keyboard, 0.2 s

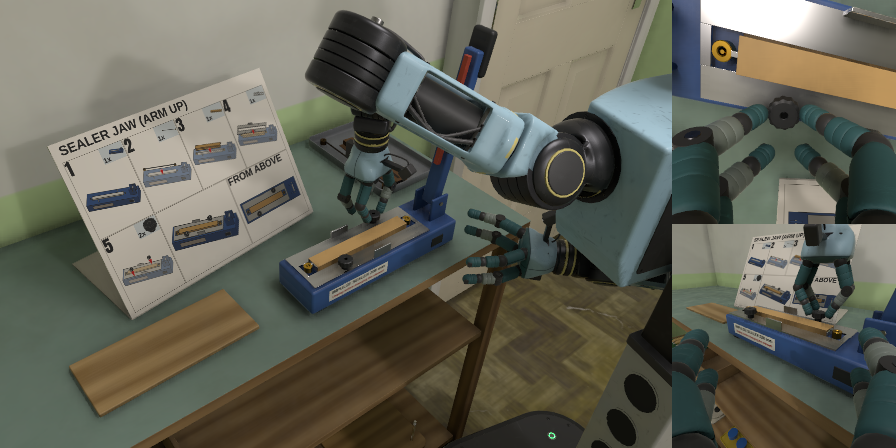R 259 665 803, -98 2 18, 18 -1 98, 112, tips 19 -66 131, 19 66 131, -19 66 131, -19 -66 131. L 81 672 912, 0 100 0, -64 0 -77, 23, tips 19 19 131, 19 -20 131, -19 -15 131, -19 17 131. Base. Camera 757, 2 62 79, 100 -4 0

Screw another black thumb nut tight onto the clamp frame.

L> d4 w3 e14 x18 thumb 0 -8 -3 index 0 14 -5 middle 0 9 -4 ring 0 -8 -4
